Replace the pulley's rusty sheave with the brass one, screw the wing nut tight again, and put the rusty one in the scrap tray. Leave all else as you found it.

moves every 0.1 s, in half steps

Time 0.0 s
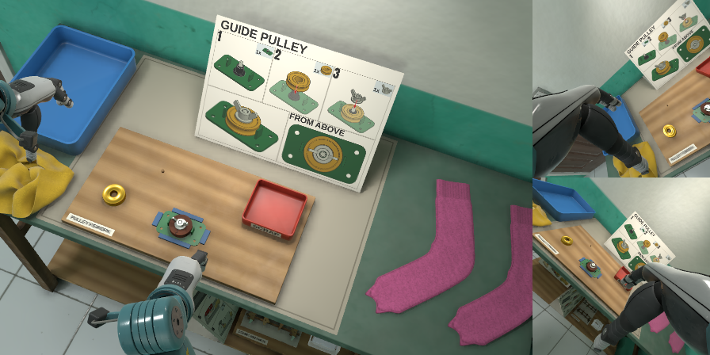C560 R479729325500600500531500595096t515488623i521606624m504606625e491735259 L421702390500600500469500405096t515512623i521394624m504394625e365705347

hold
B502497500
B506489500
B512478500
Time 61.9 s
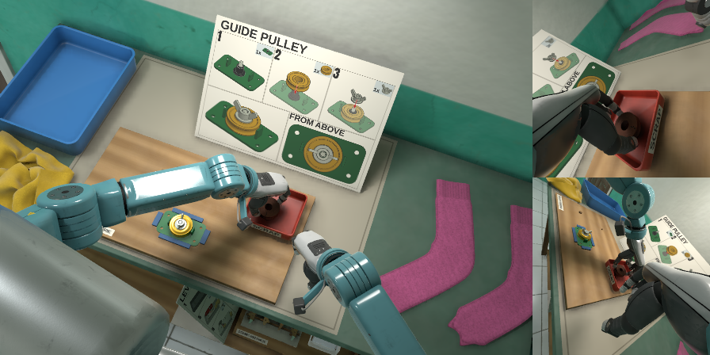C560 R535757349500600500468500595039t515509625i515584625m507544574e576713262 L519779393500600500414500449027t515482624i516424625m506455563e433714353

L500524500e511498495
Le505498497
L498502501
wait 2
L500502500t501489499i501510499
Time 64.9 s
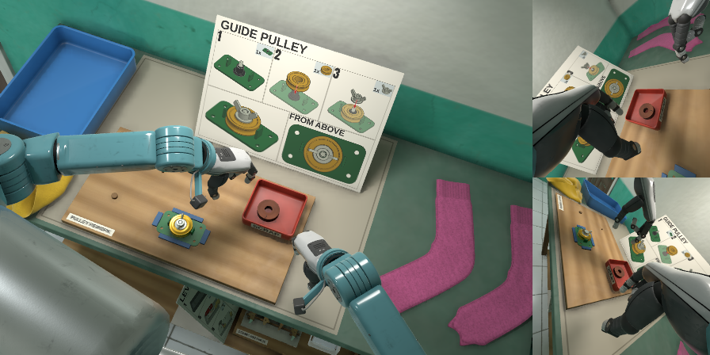C560 R535757349500600500468500595039t515509625i515584625m507544574e576713262 L499751390500600500414500449039t515490624i516416626m506457574e405704369

hold
hold
hold
hold
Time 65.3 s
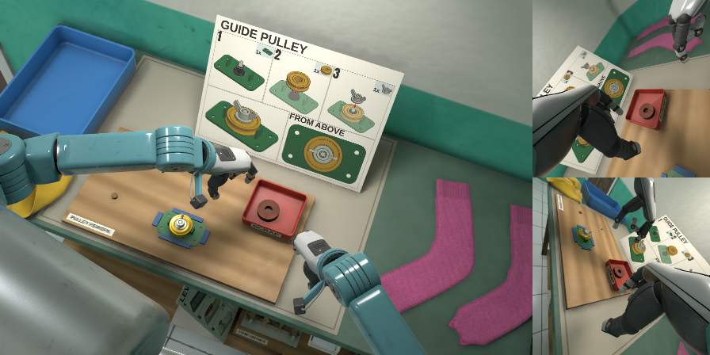C560 R535757349500600500468500595039t515509625i515584625m507544574e576713262 L499751390500600500414500449039t515490624i516416626m506457574e405704369

done
